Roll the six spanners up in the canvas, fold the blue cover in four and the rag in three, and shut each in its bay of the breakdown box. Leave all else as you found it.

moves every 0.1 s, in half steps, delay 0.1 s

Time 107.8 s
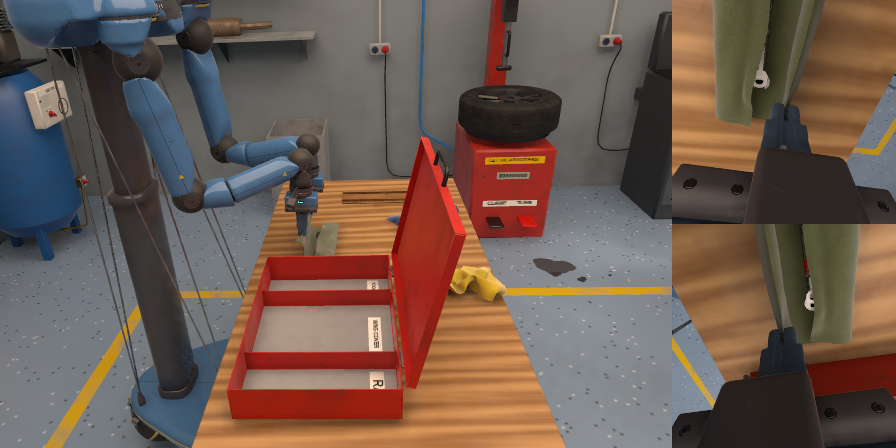C528 R470687596494600501600506495002e400638569 L473687633494600501400494506002e406638663

R553504499501500512500 L550506499500500510500
R551508501501500512500 L550510499501500512500
R549514498500500513500 L549514495503498513500
R543518497501500514500 L545518493501500514500
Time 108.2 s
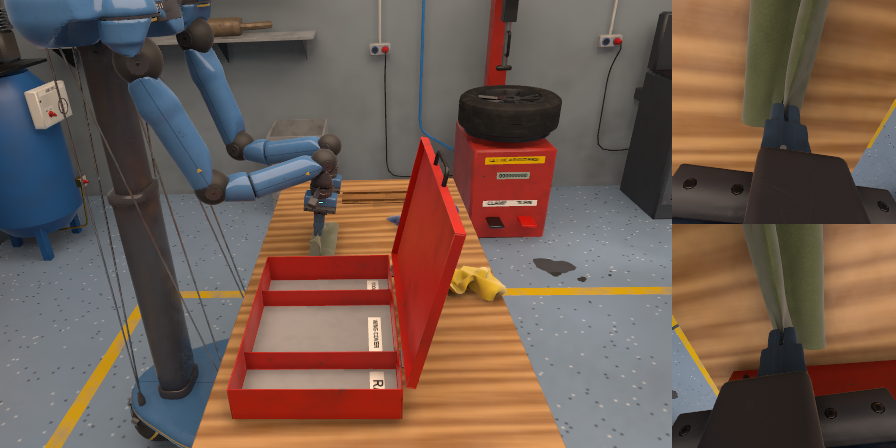C528 R480688596486599502599514495002e412634572 L483689633486599502401486506002e417635660

R540528496502500516500 L538526496501500514500
R539538498501500514500 L532536498501500514500
R533542497500500513500 L532542498500500513500
R524542499501500512500 L529544498501500512500
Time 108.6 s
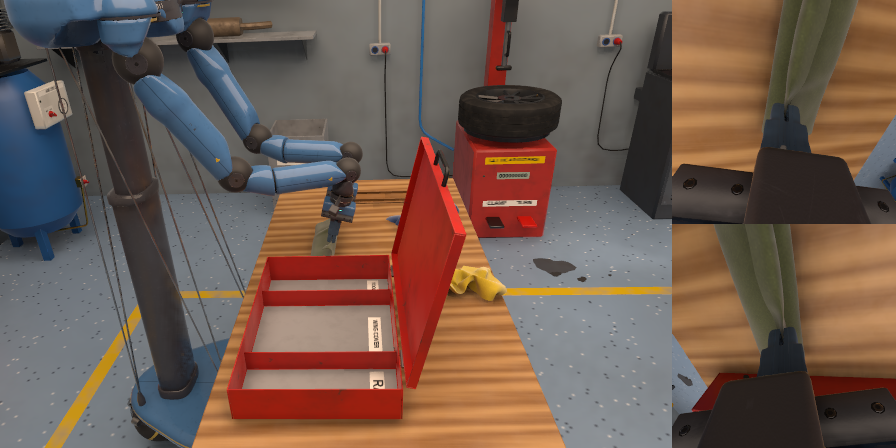C528 R490694595474596502596526495002e428626575 L492695632474596503404474505002e432628656

R514540499502500509500 L516540498502500509500
R506534501501500504500 L504534499499500506500
R501526502500500503500 L500528500500500503500
R497518500500500503500 L498520501
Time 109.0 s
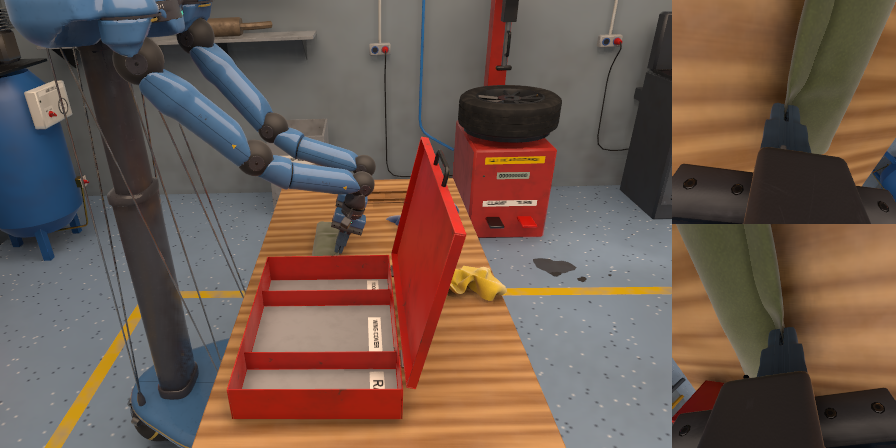C528 R494703595467594503594533495002e441616577 L496704632467594503406466505002e445619653

R497510500 L498510501500500500500
L498504501
hold
hold
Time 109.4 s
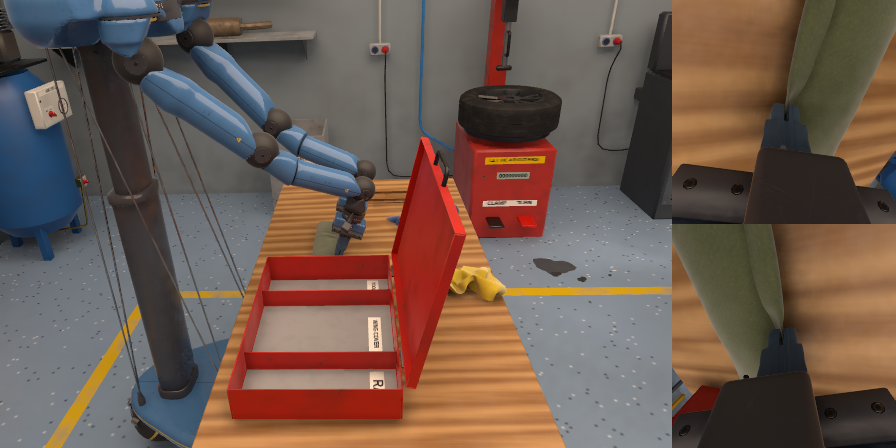C528 R493706595466594503594534495002e445612578 L496707632466594503406466505002e448616652

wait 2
R500498500500500500514 L498498501500500500515
R500498500500500500507 L500500500500500500507
L500500500
hold
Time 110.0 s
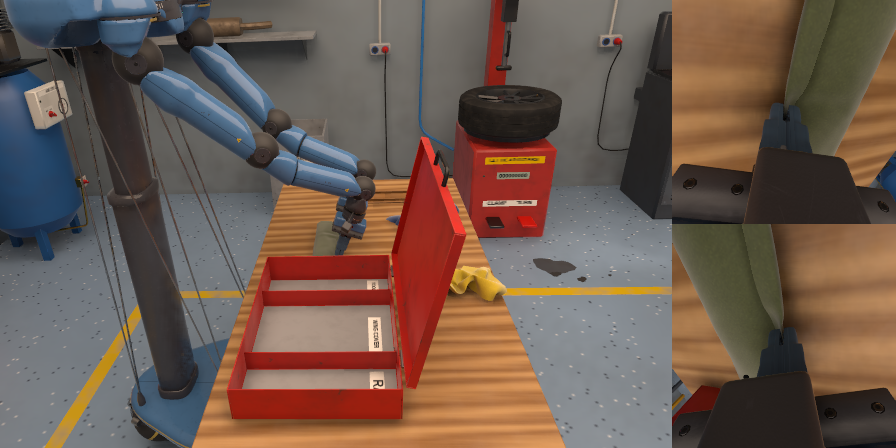C528 R493706595466594503594534495002e445613578 L496707632466594503406466505017e448616652

hold
hold
R500500500 L500500500
R507502499500500497500 L507502499500500497500
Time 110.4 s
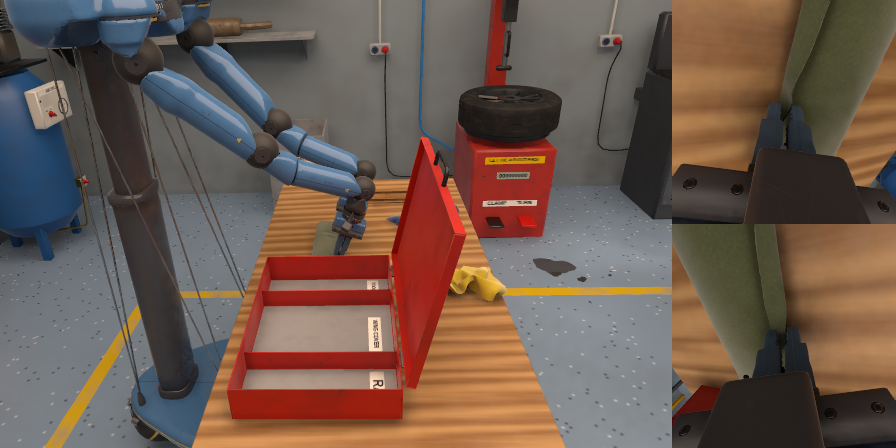C528 R493706595466594503594534495008e445613578 L496707632466594503406466505009e448616652

R516504498499500493500 L517502499499500493500
R526502498500500487500 L524502499499500488500
R529500498498500481500 L529502498498500481500
R532496495499500476500 L532498498499500476500
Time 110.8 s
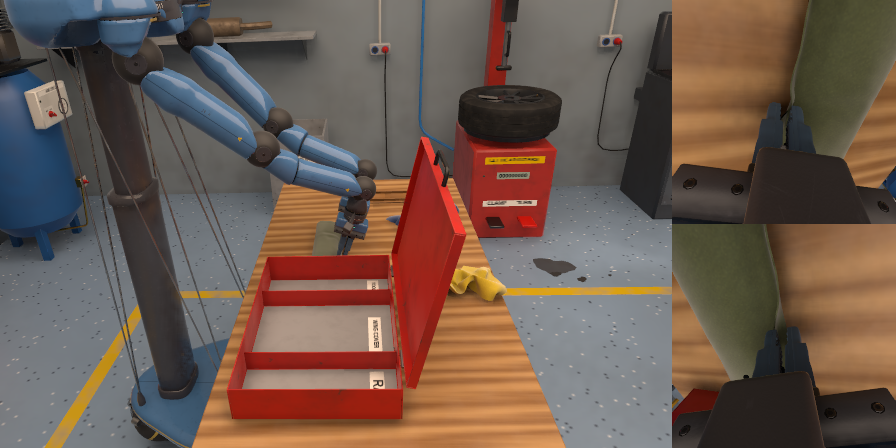C528 R497706595471596503596529495008e445612577 L500708632471596503404471505009e449615652

R529492495499500473500 L530492497499500473500
R523480497498500474500 L525478496499500476500
R514468502497500480500 L515466496497500480500
R504462502499500486500 L504462499499500486500
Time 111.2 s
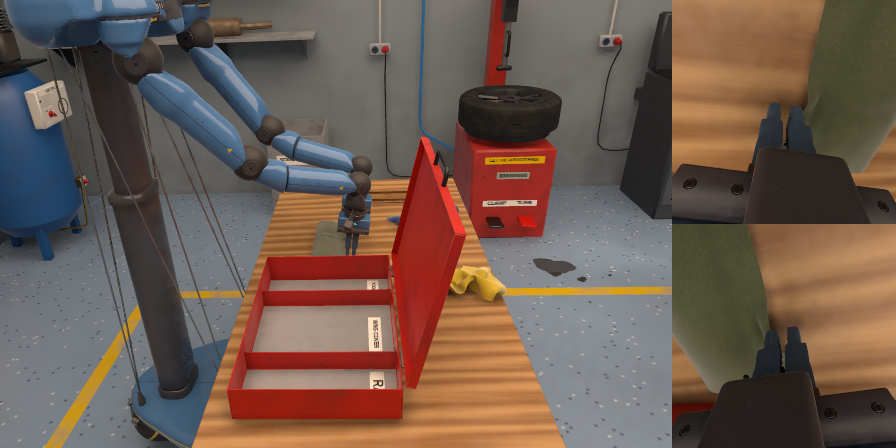C528 R503704594490599502599510495008e435621576 L507705631489599502401489506009e440622654

R497462500500500490511 L497464500500500490510
R496462498499500493500 L494464499499500493500
R496462501499500496521 L496462501499500496520
R493462501 L494464499
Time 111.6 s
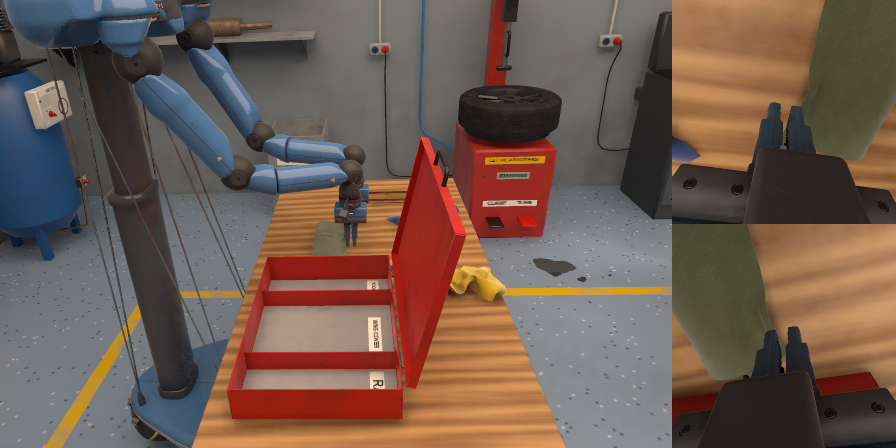C528 R504695594499600501600501495017e427627574 L507697631499600501400499506009e432628656

R488466501500500500509 L490468500500500500530
R483468501 L482468499
R477470500500500500510 L479466499500500500540
R477474500 L477472503
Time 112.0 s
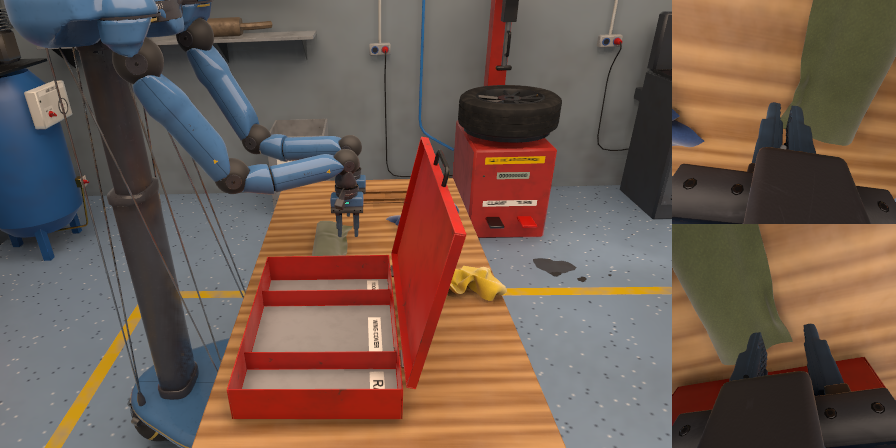C528 R501687594500600501600500495045e422630573 L504688631500600501400500506017e428630657

R480476500500500500510 L476478506500500500535
R483484501 L481484502
R488488501 L486488501
R493494501
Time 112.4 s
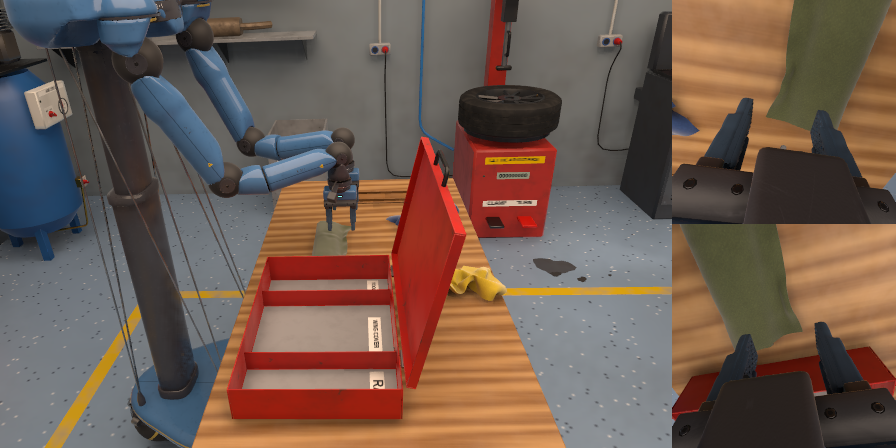C528 R497682594500600501600500495059e419631573 L500684632500600501400500506059e425632658

hold
R500500500 L500500500
hold
L498498501500498500500
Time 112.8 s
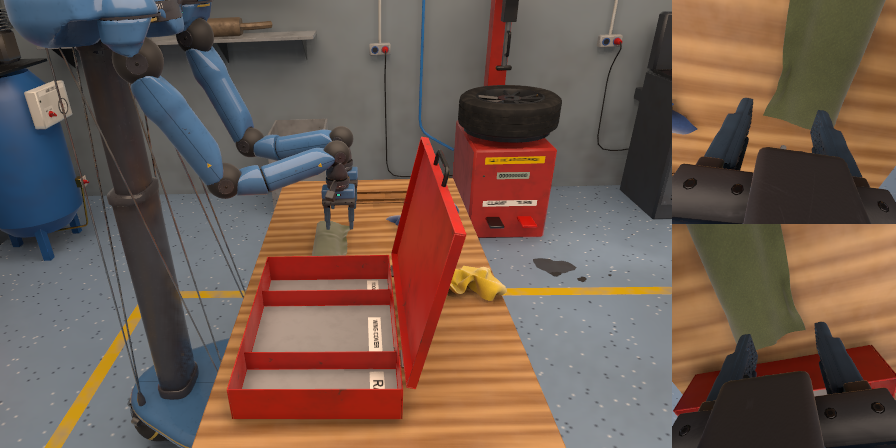C528 R496682594500600501600500495059e419631573 L499683632500600501400500506059e424632658

L499498508500492500500
L501498514499486498503
L502496522499480498500
L502494526499474498500
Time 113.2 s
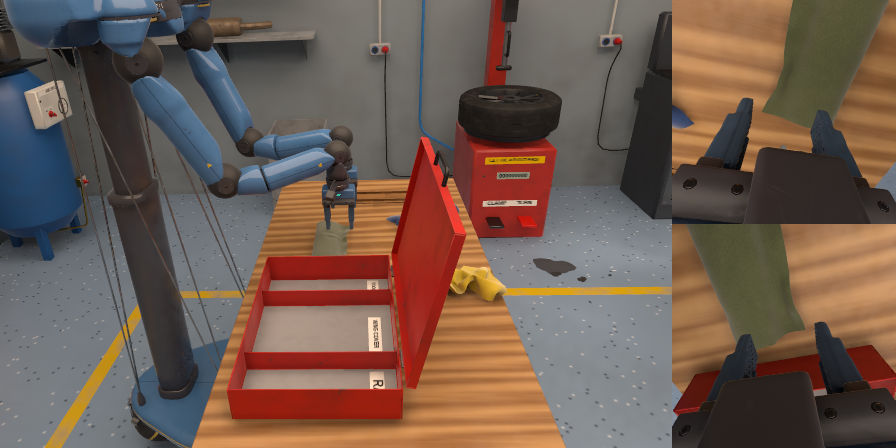C528 R496682594500600501600500495059e419631573 L499683633500600500400500500059e424633659

L503494530496470498500
L505492532496468498495
L506492534498466497500
R498500501500500500504 L506492534498466497494
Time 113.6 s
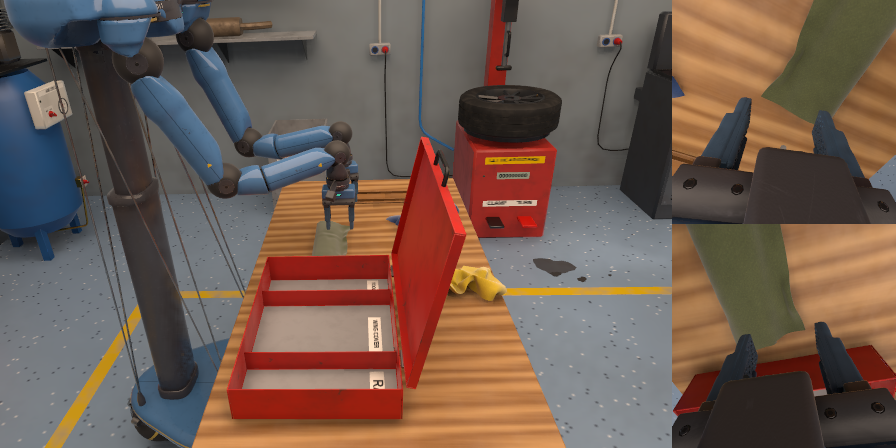C528 R496682594500600501600500495059e419631573 L500681640502600498403501477062e422634661

R493500508 L506492534498466497504
R488500517500500500510 L509490534498466497500
R484502522 L510490533498466497500
R482504526500500500507 L509492531496468498500
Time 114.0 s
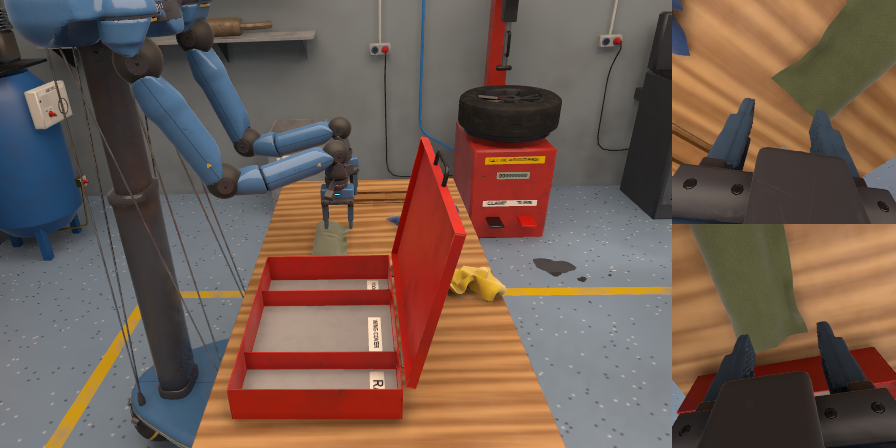C528 R494682596500600501600500495069e418632573 L501680647505600497412503452056e421634664

R477506533 L509492531496468498500
R475508537500498500507 L512492531498466497497
R476512534 L515490532498466497507
R476516531501500502503 L518490529498466497500
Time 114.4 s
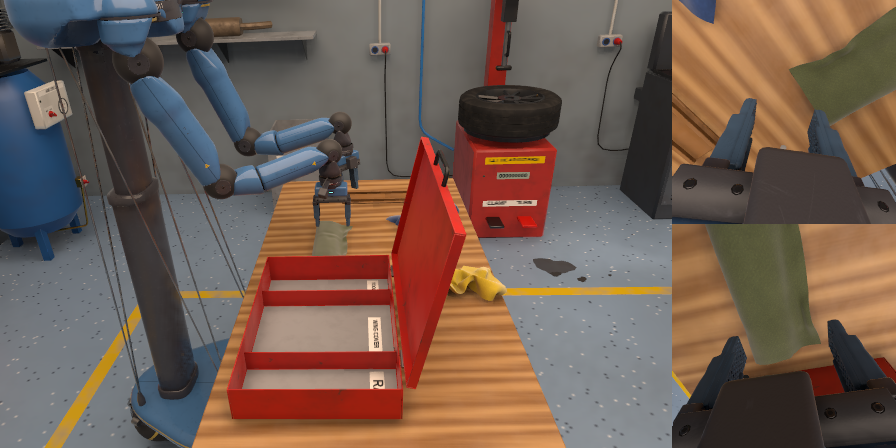C528 R490683603500600501600500495083e415633575 L504678654508600496428503431053e421634666

R476522531 L519492528498466497500
R479526532500500500500 L517492528498466497500
R484532528 L517492528498466497500
R484536522 L517492528498468497503
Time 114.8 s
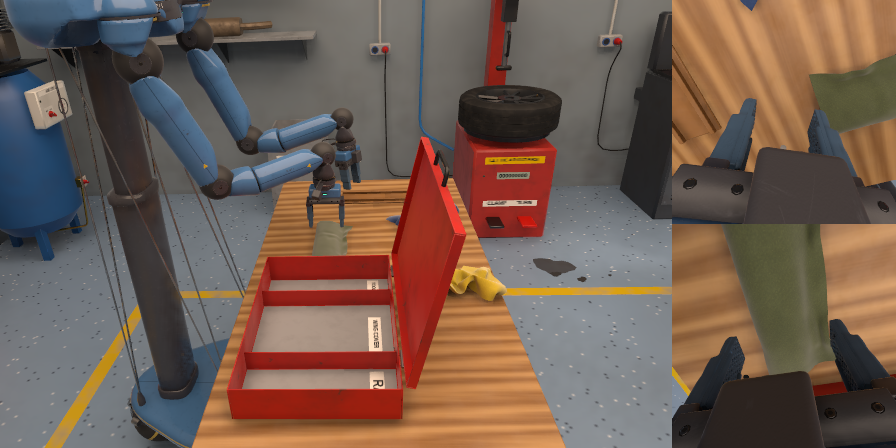C528 R484689611500600501600500495086e412634577 L508676662512599496452503413053e423634668

R489538516 L518492529496468498500
R494538512 L518490529496466498494
R496536508 L517492525498470497500
R497530502 L514494522498476497500
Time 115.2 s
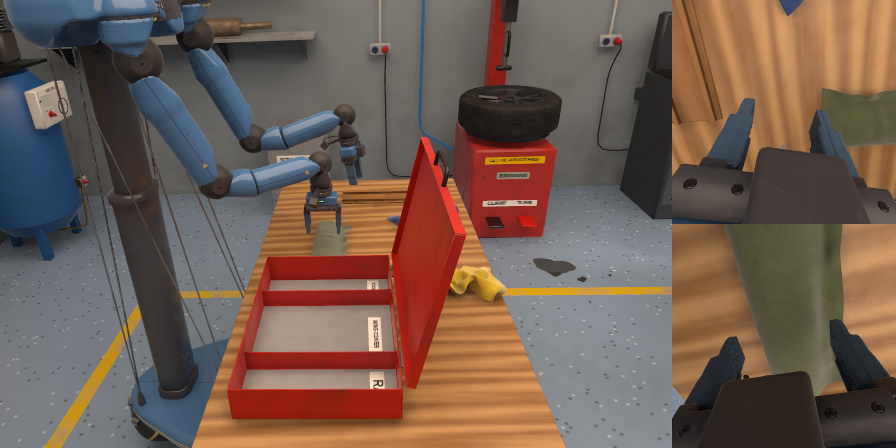C528 R482697614500600501600500495086e411634578 L511674667514599497473501404056e425633670

R499522498 L511494517499482498504
R498516497 L507496512499486498500
R499508498 L502498506500492500500
hold
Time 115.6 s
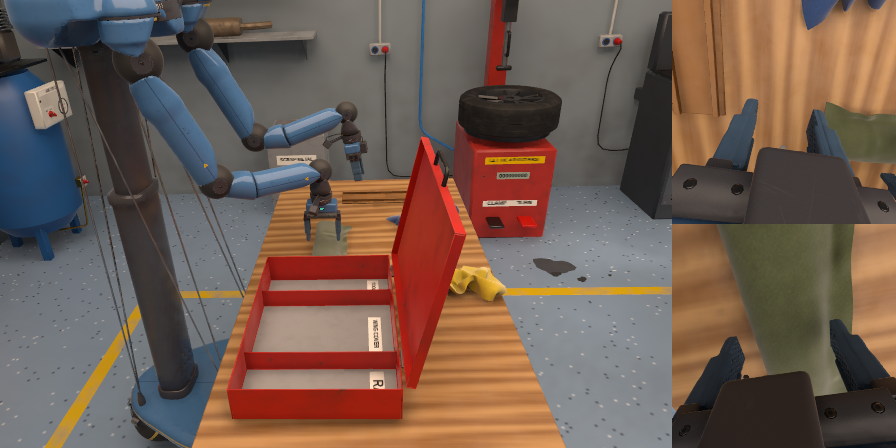C528 R482702614500600501600500495086e411634578 L514673671516599498488500401050e426632671

hold
hold
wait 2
R497516500
R497532500
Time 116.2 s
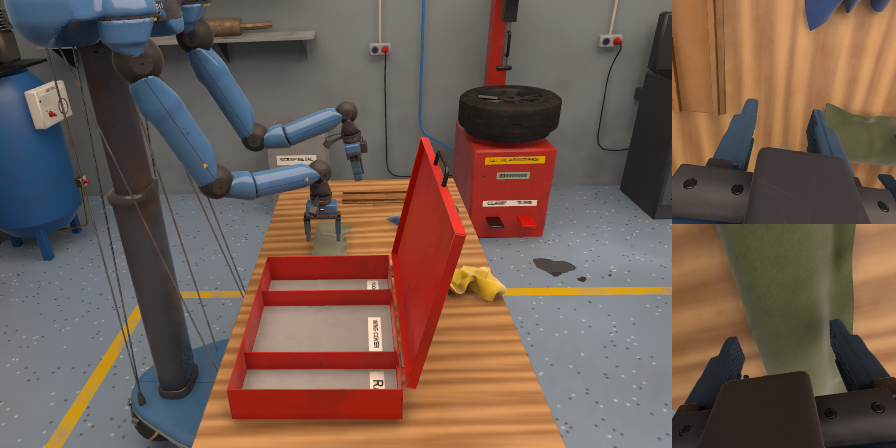C528 R482703614500600501600500495086e411634578 L514673671516599498489500401050e427632671

R500530500
R501518502
R500508500 L500500500
R500502500
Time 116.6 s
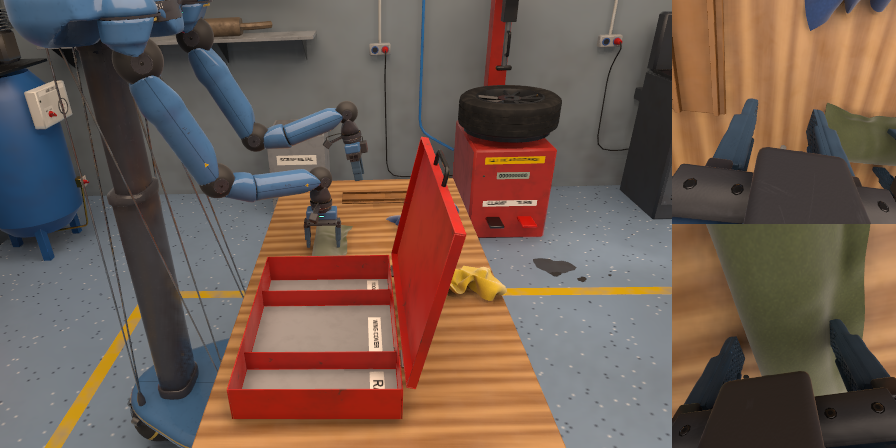C528 R482709614500600501600501495086e412633579 L514673671516599498489500401050e427632671

hold
hold
hold
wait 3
R500500500500498500495
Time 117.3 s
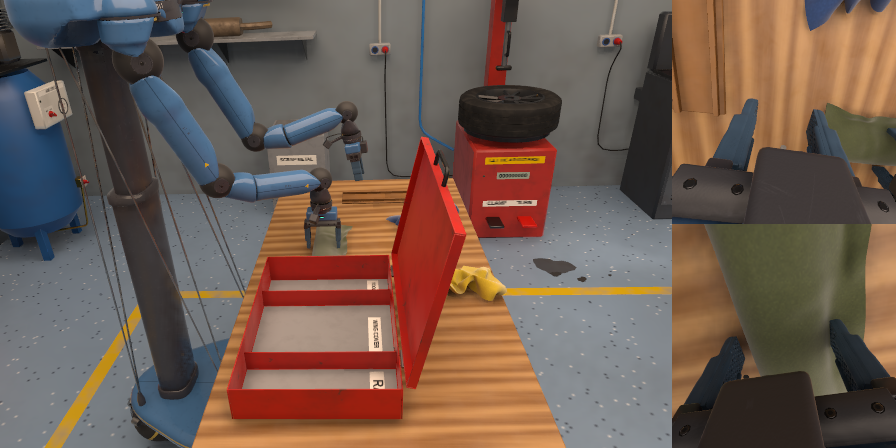C528 R482709614500600501600500495086e412633579 L514673671516599498489500401050e427632671

hold
hold
hold
hold
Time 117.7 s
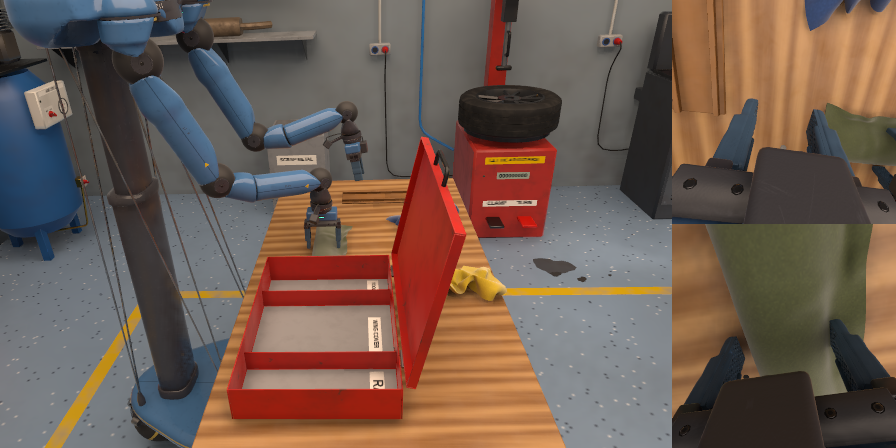C528 R482709614500600501600500496084e412633579 L514673671516599498489500401050e427632671

R500500500500500500495
hold
hold
R499498498500500500495
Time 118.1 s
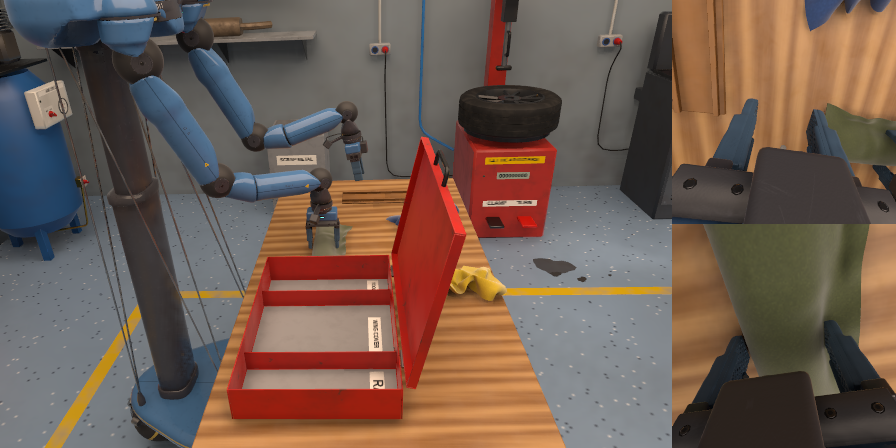C528 R482709614500600501600500496076e412633579 L514673671516599498489500401050e427632671

hold
R498500501500502500495
hold
R500500500500500500497
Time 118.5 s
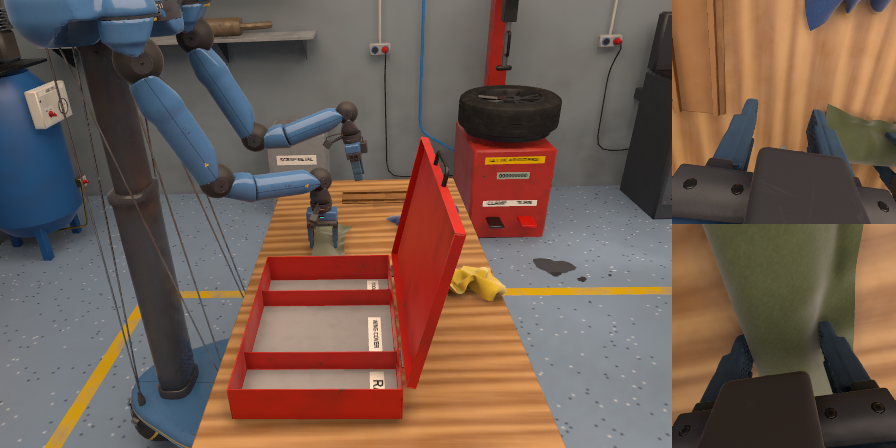C528 R482709614500600501600500495066e412633579 L514673671516599498489500401050e427632671

hold
hold
R499500498500500500495
hold
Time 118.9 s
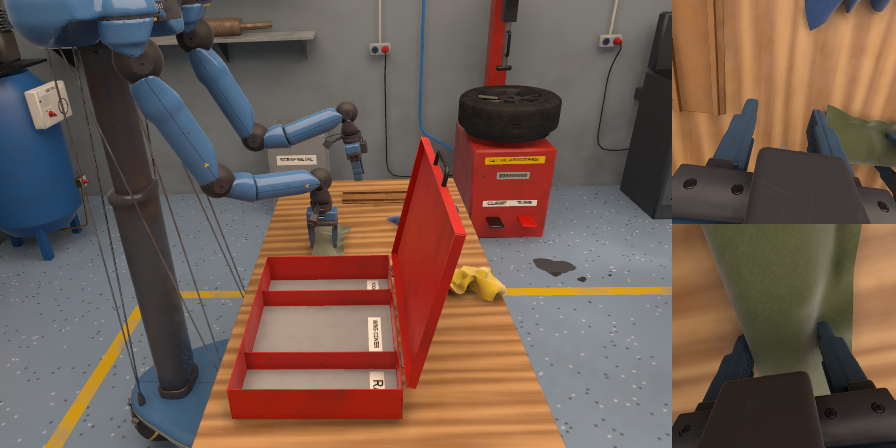C528 R482709614500600501600500496058e412633578 L514673671516599498489500401050e427632671

R500500500500500500495
hold
R498500501500500500497
hold
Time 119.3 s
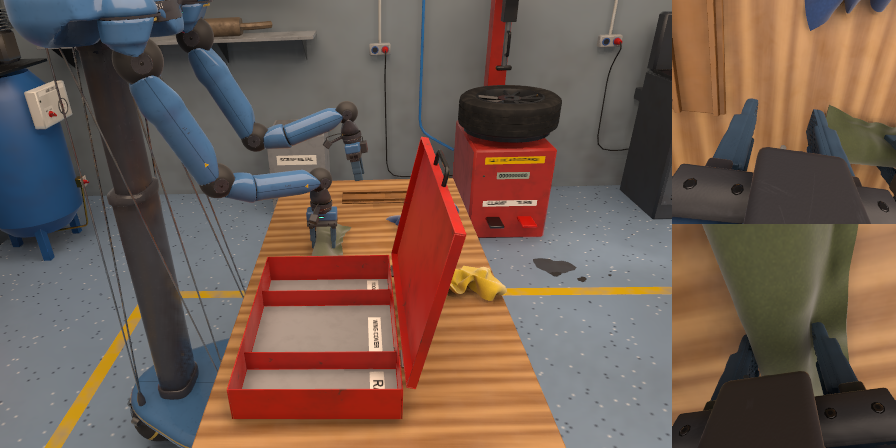C528 R482709614500600501600500495050e412633578 L514673671516599498489500401050e427632671

hold
R500500500500500500495
hold
R500498500500500500496
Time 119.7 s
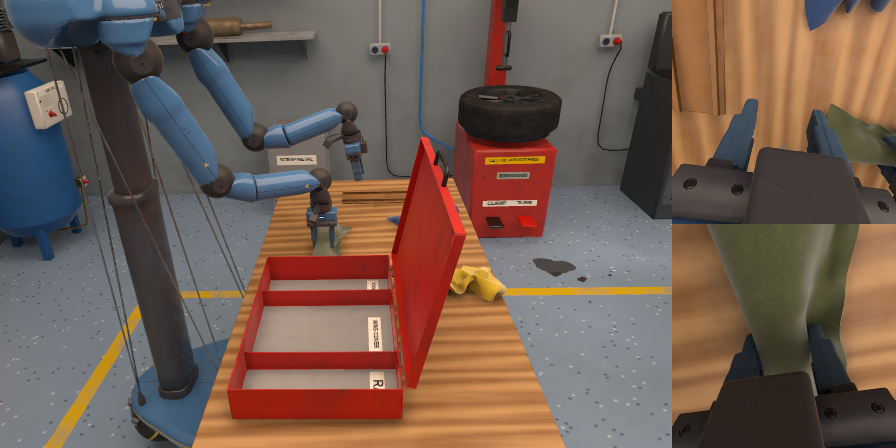C528 R482709614500600501600500495046e412633578 L514673671516599498489500401050e427632671

hold
R499500498500500500497
R500500500500500500495
hold
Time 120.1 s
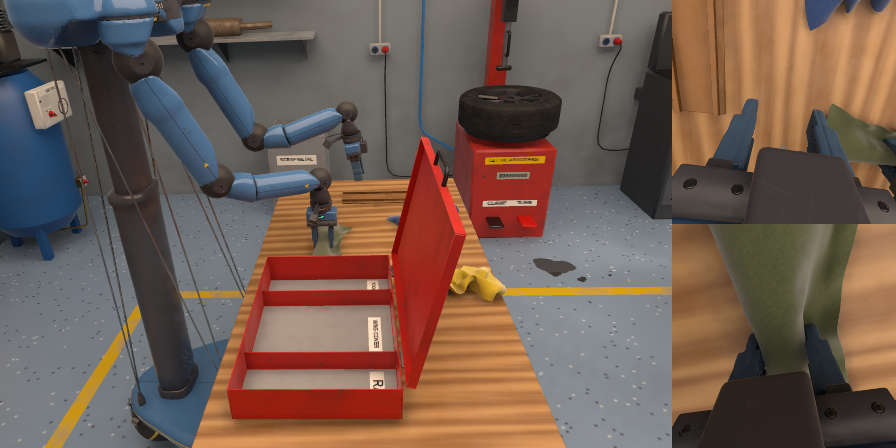C528 R482709614500600501600500496039e412633578 L514673671516599498489500401050e427632671

R500502500500500500495
hold
R499502498
hold
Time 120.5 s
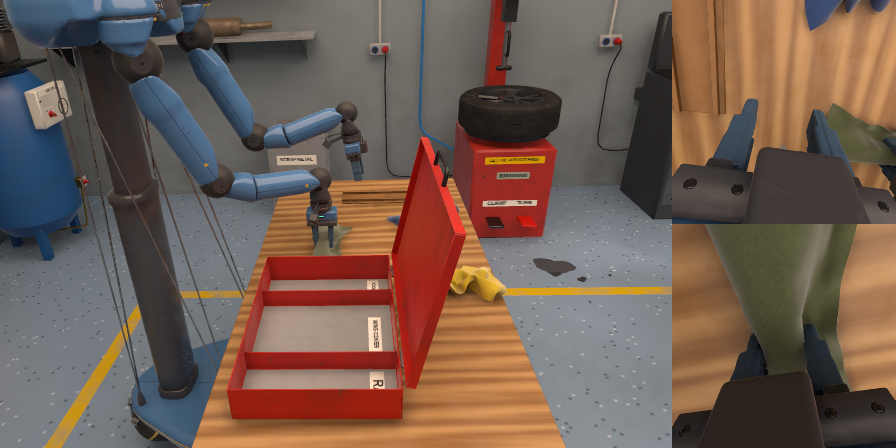C528 R482708614501600501600499495038e412633578 L514673671516599498489500401050e427632671

R497502500500500503495
hold
hold
R499504498500500500495
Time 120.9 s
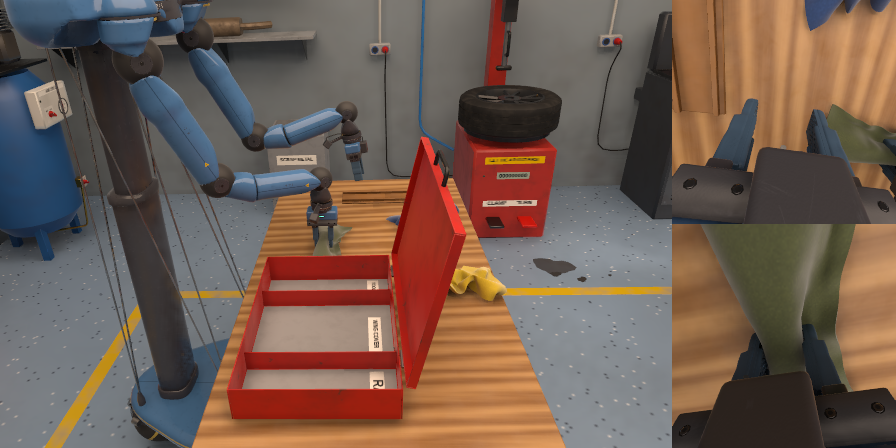C528 R482708614500600501600500495036e412633579 L514673671516599498489500401050e427632671

hold
hold
hold
R499504498500500500495
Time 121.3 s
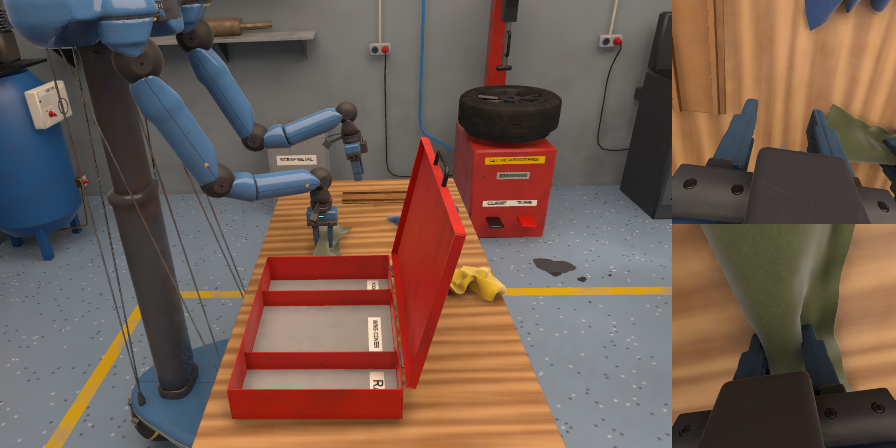C528 R482708614500600501600500495034e412633579 L514673671516599498489500401050e427632671

hold
hold
hold
hold
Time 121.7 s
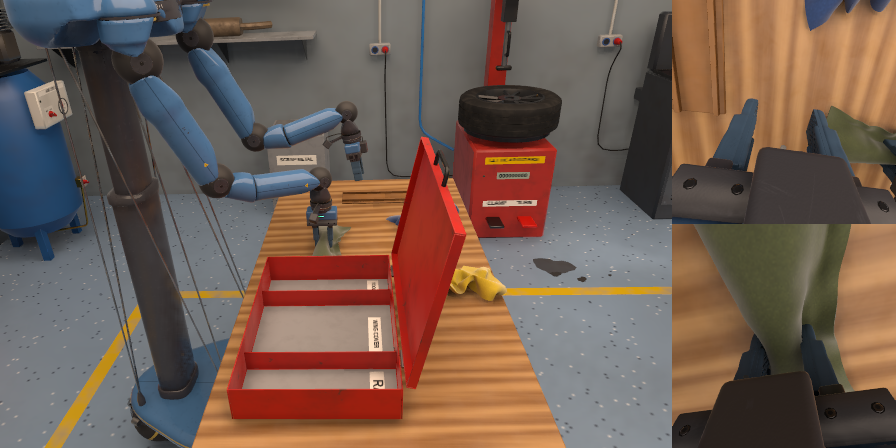C528 R482708614500600501600500495033e412633578 L514673671516599498489500401050e427632671

hold
R499504498500500503495
R499504498500500503514
R500504500500500500509
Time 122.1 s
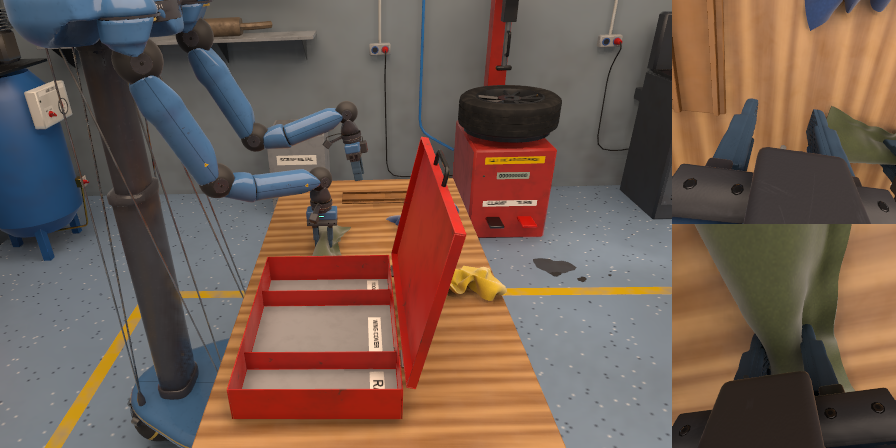C528 R482708614500600501600500496033e412633578 L514673671516599498489500401050e427632671

hold
hold
hold
hold
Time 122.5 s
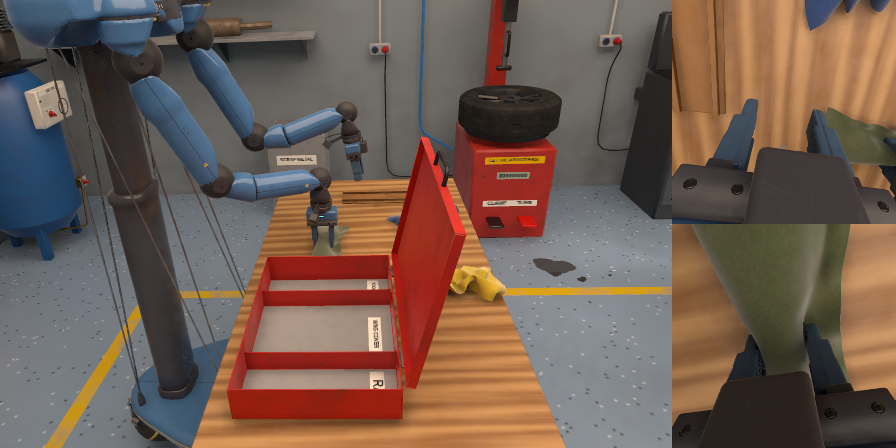C528 R482708614500600501600500496042e412633578 L514673671516599498489500401050e427632671

hold
hold
hold
hold
hold
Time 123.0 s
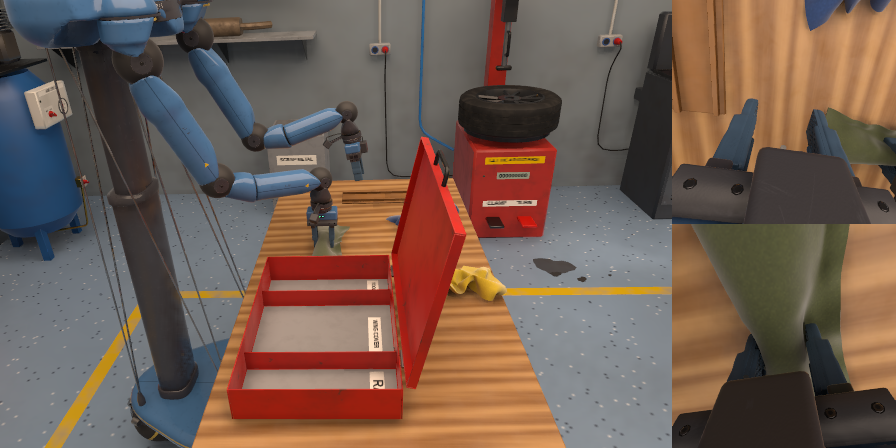C528 R482708614500600501600500495042e412633578 L514673671516599498489500401050e427632671

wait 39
R499504498500500500508
hold
R498502501
hold
R500502500500500500511
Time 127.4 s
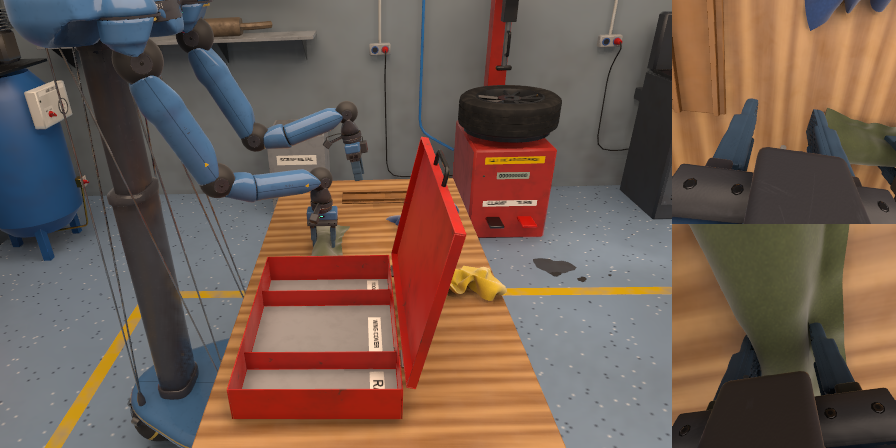C528 R482708614500600501600500496050e412633578 L514673671516599498489500401050e427632671

R499502498
R499502498500500500511
R500502500
hold
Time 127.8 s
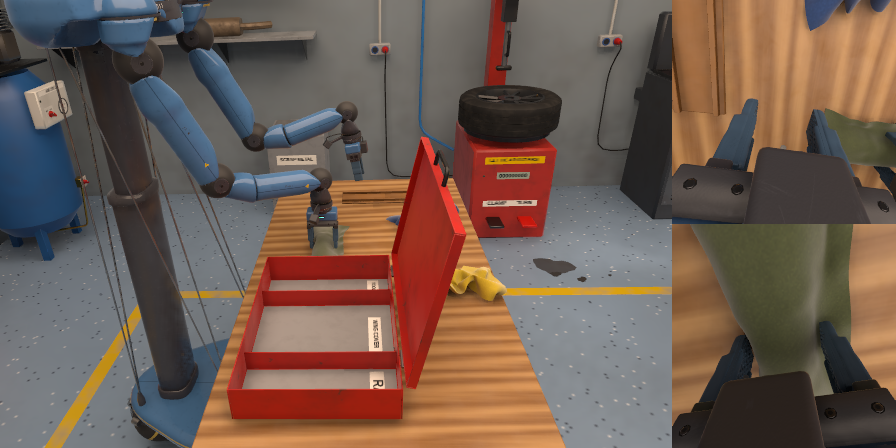C528 R482709614500600501600501496072e412633578 L514673671516599498489500401050e427632671

hold
hold
hold
R500500500500500497500
R500502500499500493500
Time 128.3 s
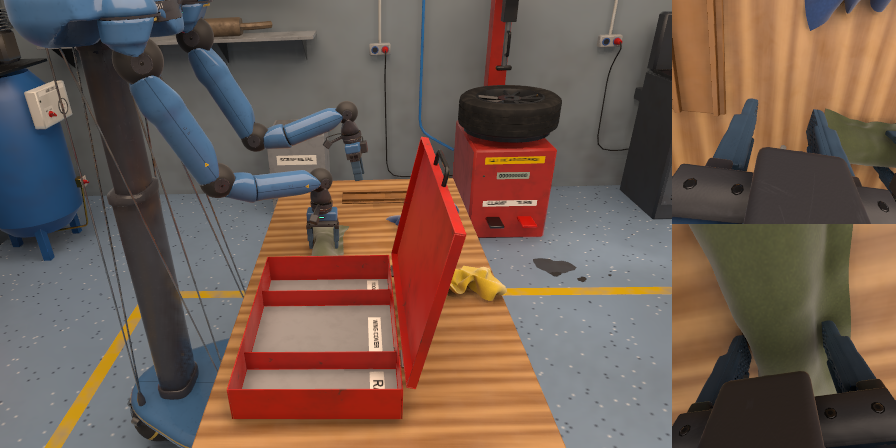C528 R482709614500600501600500496072e412633579 L514673671516599498489500401050e427632671

R498502501499500493500
R500500500498500494500
R500500500499500496500
hold
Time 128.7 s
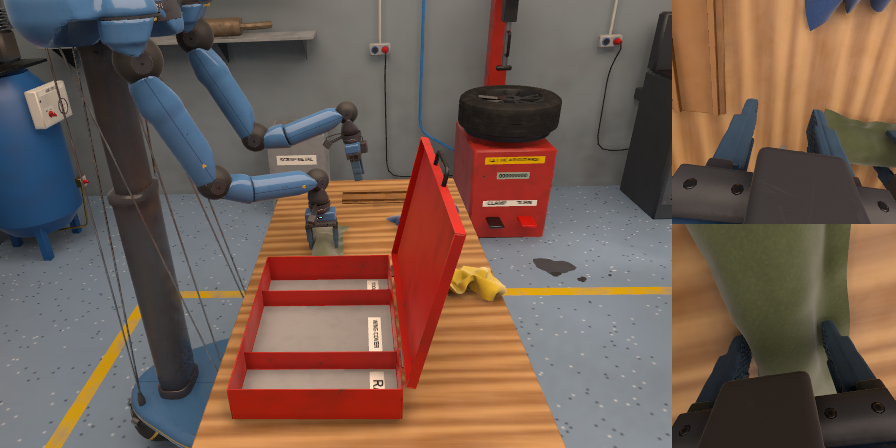C528 R482709614505600500600495496072e410634578 L514673671516599498489500401050e427632671

R500500500
R500500500500500500497
hold
hold
R500498500500500500497
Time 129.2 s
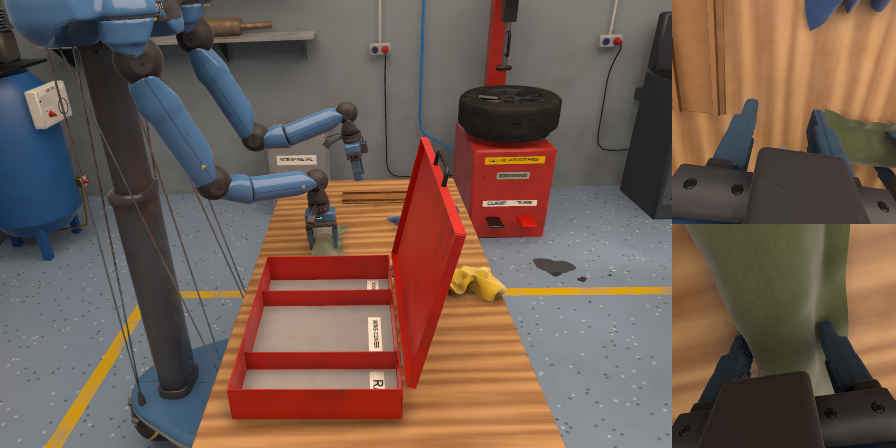C528 R482710614505600501600495495069e410634578 L514673671516599498489500401050e427632671

hold
R500500500
R500500500500500500497
hold
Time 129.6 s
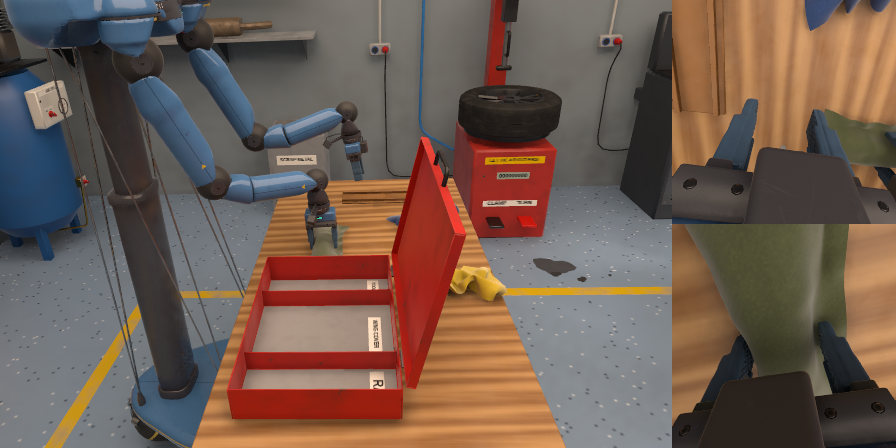C528 R482710614505600501600495495063e410634578 L514673671516599498489500401050e427632671

R500500500500500500497
hold
R499500498500500500496
hold
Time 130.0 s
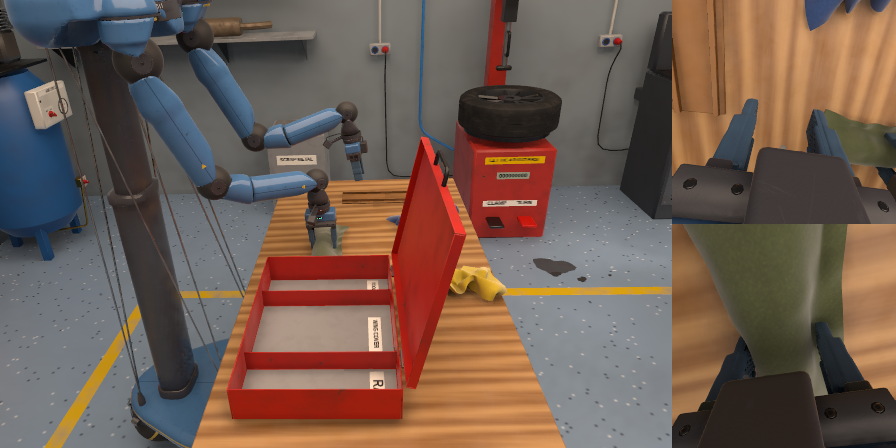C528 R482710614505600501600495495056e410634578 L514673671516599498489500401050e427632671

R498498501500500500497
R498498501
R499500498500500500497
hold
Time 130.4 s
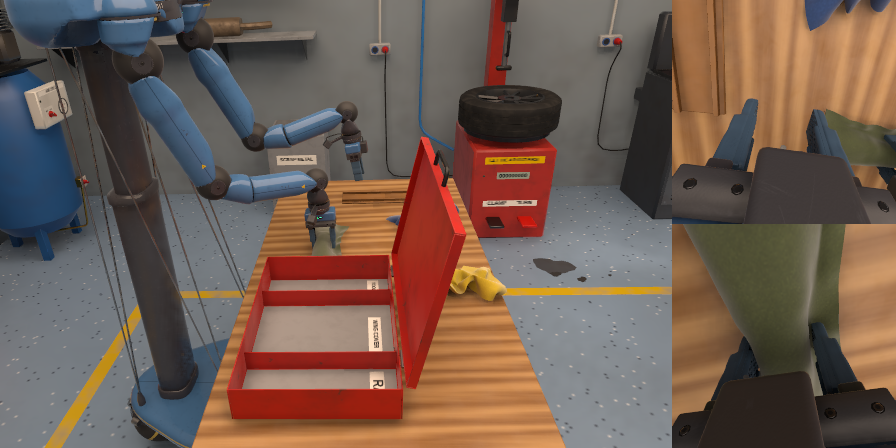C528 R482709614505600501600495495050e409634578 L514673671516599498489500401050e427632671

R500500500500500500497
hold
hold
R500500500501500502497
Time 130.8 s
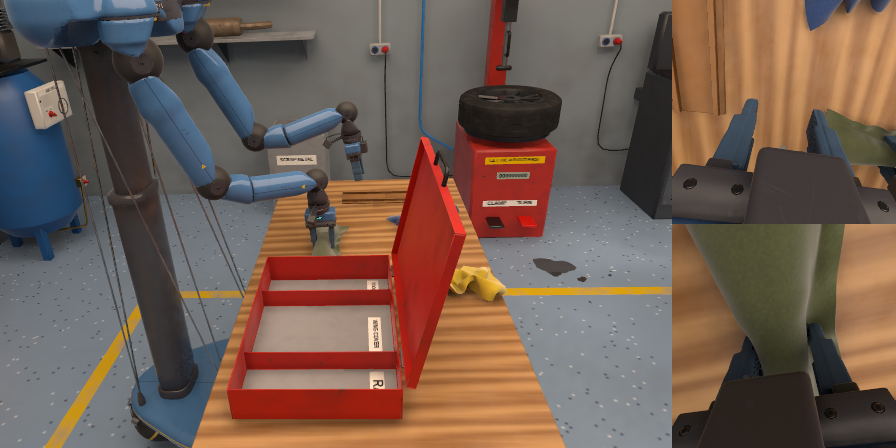C528 R482709614505600501600495495047e409634578 L514673671516599498489500401050e427632671

hold
R500500500500500500497
hold
R498500501500500500497
